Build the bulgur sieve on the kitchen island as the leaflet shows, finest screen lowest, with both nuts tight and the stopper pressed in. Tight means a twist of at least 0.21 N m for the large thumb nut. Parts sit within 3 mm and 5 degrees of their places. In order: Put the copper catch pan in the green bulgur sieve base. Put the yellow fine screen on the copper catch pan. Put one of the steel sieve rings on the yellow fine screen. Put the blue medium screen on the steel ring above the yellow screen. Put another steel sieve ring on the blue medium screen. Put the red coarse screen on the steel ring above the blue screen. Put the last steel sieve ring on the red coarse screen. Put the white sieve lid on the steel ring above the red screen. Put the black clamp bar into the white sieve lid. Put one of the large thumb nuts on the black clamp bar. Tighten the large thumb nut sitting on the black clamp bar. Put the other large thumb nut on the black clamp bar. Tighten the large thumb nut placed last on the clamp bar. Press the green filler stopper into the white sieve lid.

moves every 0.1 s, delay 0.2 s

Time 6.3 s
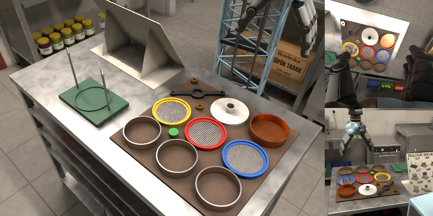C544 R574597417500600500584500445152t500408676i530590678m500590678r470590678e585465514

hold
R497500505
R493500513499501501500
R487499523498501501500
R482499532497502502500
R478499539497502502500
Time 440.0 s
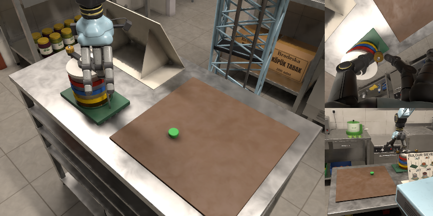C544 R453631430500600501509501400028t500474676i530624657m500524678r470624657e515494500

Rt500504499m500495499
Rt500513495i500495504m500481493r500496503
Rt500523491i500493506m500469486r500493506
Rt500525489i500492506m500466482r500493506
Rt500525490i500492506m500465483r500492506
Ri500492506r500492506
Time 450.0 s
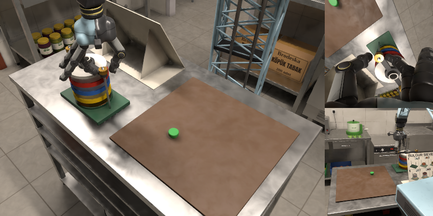C544 R454631430500600499402500480034t500470676i530617664m500527678r470620661e528495487

Ri500505496r500503497
Ri500505495
Rr500503497
Rt500499500i500504496m500501500r500503497
R500496500t500497500m500503500r500504496
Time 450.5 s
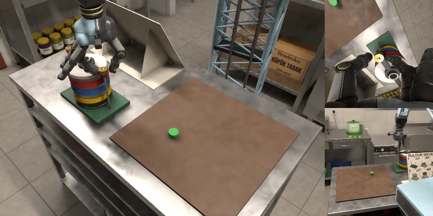C544 R454631430500600499402500480034t500470676i530621660m500527678r470617663e528495487

R500490500
R500481500r500506495
R500476501
R496477504500496500500i500505496
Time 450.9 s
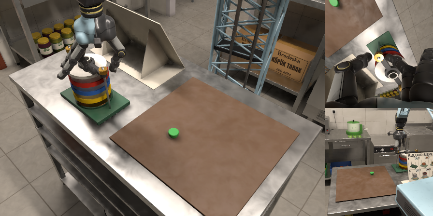C544 R454630430500600499402500480038t500468676i530621660m500530678r470615665e528494488

R492481508500491500500r500505496
R487489513500485500500i500503497r500505496
R484495516500482500500r500505496
R482498517500480500500r500504496
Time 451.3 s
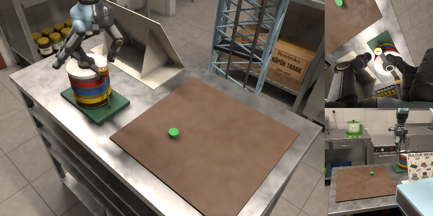C544 R452621431500600499403500475040t500467676i530624657m500530678r470618663e529490491

R481498516500480500500r500503497
R482499516500480500500
R483500517500480500500
R483500518500480500500
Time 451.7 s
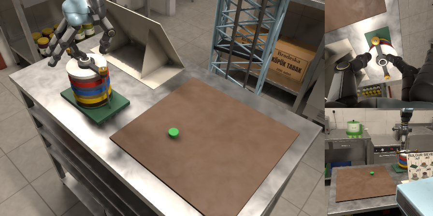C544 R445619437500600499413500450040t500467676i530625657m500530678r470623658e524489497

R482499518500480500500
R482499517500480500500
R482500516500480500500
R482500517500480500500
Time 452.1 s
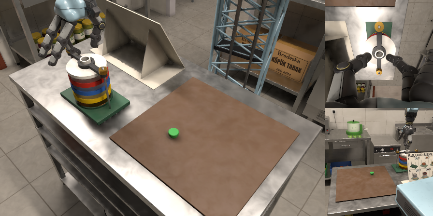C544 R438619444500600499431500428040t500467676i530625657m500530678r470624657e518489503

R482499517500480500500
R483499517500480500500
R483499517500480500500
R483500517500480500500
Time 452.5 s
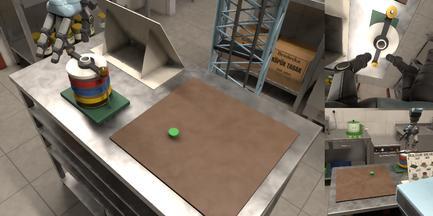C544 R431619451501600499454500411040t500467676i530625657m500530678r470624657e512490509

R482500518500480500500
R484501515500482500500
R485502513500484501500
R490506508500488500500
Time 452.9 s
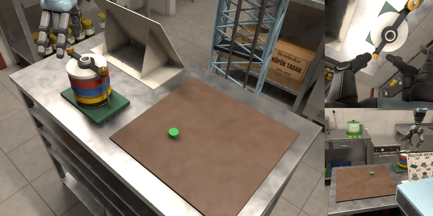C544 R424619458501600500481500402040t500467676i530625657m500530678r470624657e506492515

R495512505500493500500
R498515503
R500515501
R500510501
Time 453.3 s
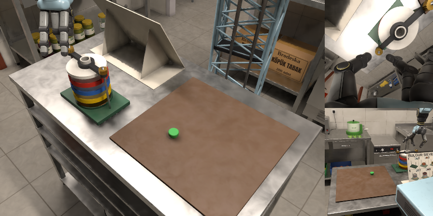C544 R420621462501600500498500400040t500467676i530625657m500530678r470624657e503494518

R500507500
R500503500
hold
hold
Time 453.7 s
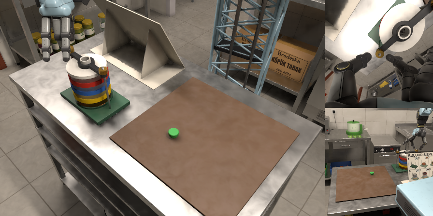C544 R420626462501600500498500400040t500467676i530625657m500530678r470624657e501496518

hold
R500502500t500503500m500497500
R500504499i500499501m500496499
R500506498t500508498i500495504m500488497r500495504
R500507497500499500500t500502500i500500501m500499500r500501500
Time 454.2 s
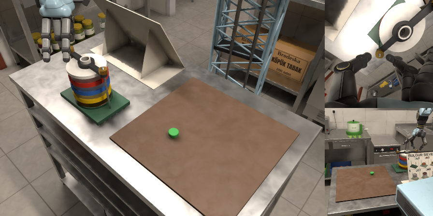C544 R420627462501600500498500400039t500468676i530625657m500530678r470624657e501497518

R500507498t500504499i500499501m500495499r500499501
R500507499500498500500t500498501i500503498m500504502r500503498
R500506500m500503501
R500505500t500498501
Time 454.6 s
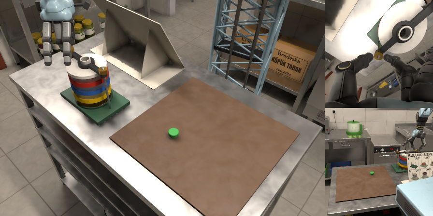C544 R420629461501600500499500400029t500472675i530623658m500524677r470623658e500498517

R500503500500499500500
R500502500
hold
hold
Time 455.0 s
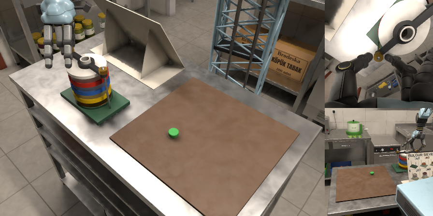C544 R420631461501600500501500400032t500471676i530625657m500526678r470625657e500500516

hold
Rt500504500m500497500
Rt500505500m500495500
Rt500505500
Rt500505500m500495500
Rt500500499m500495500
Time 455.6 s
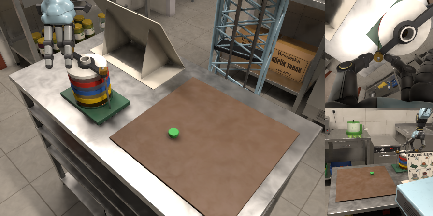C544 R420632461501600500501500400027t500474676i530625657m500524678r470625657e499500516

Rt500505498m500493498r500499501
Rt500514495i500496503m500480492r500496503
Rt500524490i500493506m500468484r500492506
Rt500525489i500493506m500465482r500493506
Rt500525489i500492506r500492506
Ri500492506r500492506
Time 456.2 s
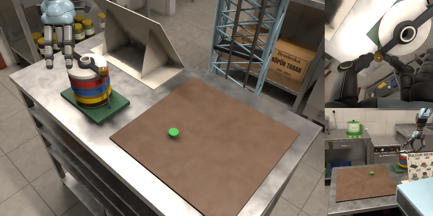C544 R420632461501600500501500400021t500476676i530621660m500520678r470621660e499500516

Rt500524490i500492506r500492506
Ri500492505r500492505
Ri500492505r500492505
Ri500493504r500492505
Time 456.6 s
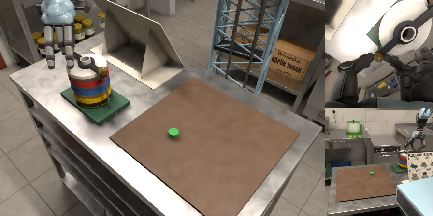C544 R420632461501600500501500400020t500477675i530612667m500520677r470612667e499500517

R500499500500504500500i500493504r500492504
R500499500500511500500
R501499500500516500500i500495502
R501499500500518500500i500496502r500496502
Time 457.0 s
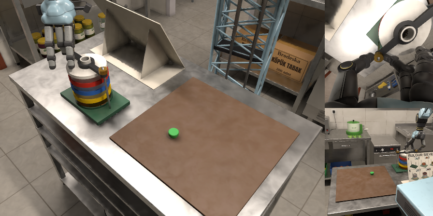C544 R420632461501600500500500400020t500477675i530603672m500520677r470602673e499500516

R501499500500518500500
R501499500500519500500i500496502m500465482r500496501
R501499500501519500500
R501499500501519500500
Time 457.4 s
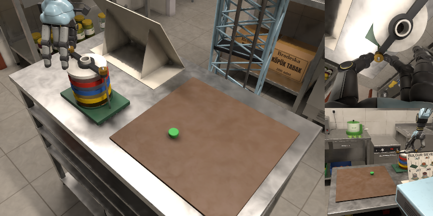C544 R420632461501600499478499403021t500476675i530598675m500520677r470596676e501499514

R501499500500516500500
R501499499500512500500
R501499500500509500500
R501499499500507500500
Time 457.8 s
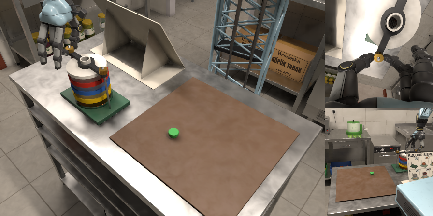C544 R420632461501600500455500411021t500476675i530595677m500520677r470594676e502499512

R501499499500507500500
R500500500500500500500
hold
hold
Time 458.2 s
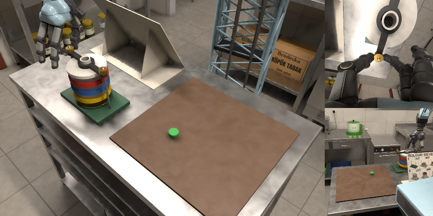C544 R420632461501600499447500415021t500476675i530595677m500520677r470594676e503499511

hold
R501499500
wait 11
R501500500500502500500
R501500500500504500500
R501499500500505500500
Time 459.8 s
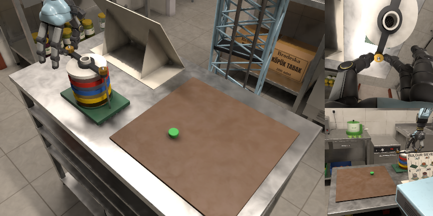C544 R420632461501600499449500414021t500476675i530595677m500520677r470594676e503499511

R501499500500505500500
R501499500500504500500
R501499500500504500500
R501500500501505500500
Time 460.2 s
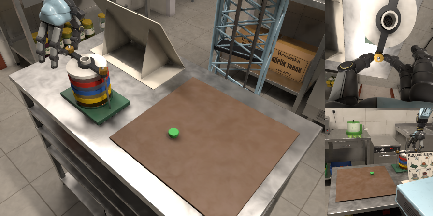C544 R420632461501600499446499416021t500476675i530595677m500521677r470594676e503499511

R501500500501505500500
R501500500500505500500
R501500499500505500500
R501500499500505500500
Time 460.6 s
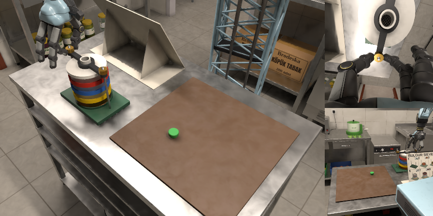C544 R419632462500600499442500419021t500476675i530595677m500520677r470594676e503499510

R502499498500504500500
hold
hold
hold
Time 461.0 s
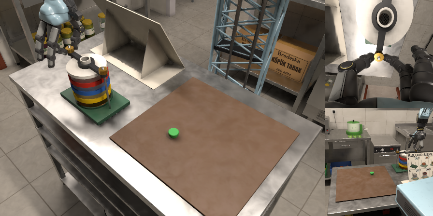C544 R419632462500600499437499422020t500477675i530595677m500520677r470594676e504499510

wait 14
R501500500500500500500
hold
hold
hold
hold
R500500500500500500500
